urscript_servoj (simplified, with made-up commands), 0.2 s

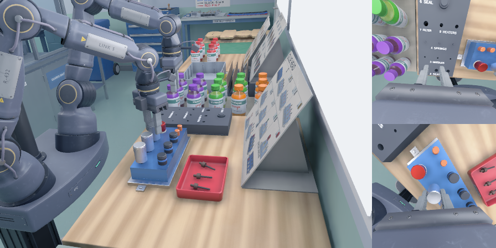R joints -59 42 -25 90 1 64 158, 399 69 57, 0 0 -100, 86 -51 0, 32. L joints 3 9 -2 99 -21 72 2, 409 310 107, 0 0 -100, 0 -100 0, 28. Torso joints 455. Base. Camera 720 -724 475, -23 87 -44, 97 23 -7
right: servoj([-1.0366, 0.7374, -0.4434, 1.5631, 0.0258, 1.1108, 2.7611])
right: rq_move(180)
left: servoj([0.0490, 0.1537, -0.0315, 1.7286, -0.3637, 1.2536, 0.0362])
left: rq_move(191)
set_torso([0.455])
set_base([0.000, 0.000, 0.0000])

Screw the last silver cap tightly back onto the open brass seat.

right: servoj([-1.0525, 0.7427, -0.4693, 1.5655, 0.0449, 1.1099, 2.8459])
right: rq_move(155)
set_base([0.000, 0.000, -0.0002])
